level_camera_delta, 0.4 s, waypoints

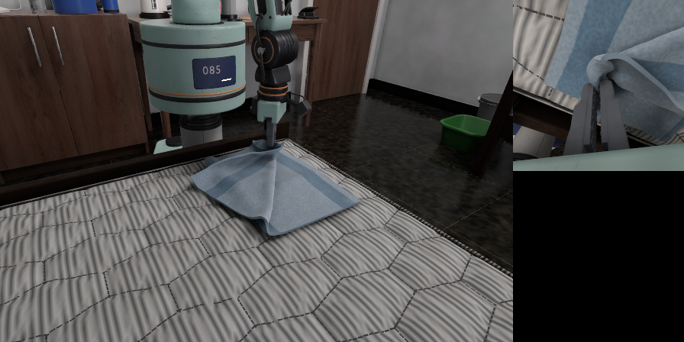R 41 332 689, 0 100 1, -29 1 -96, 4. Camera 914, 1 50 87, 100 -2 0

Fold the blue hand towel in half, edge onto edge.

R502525501500499500496
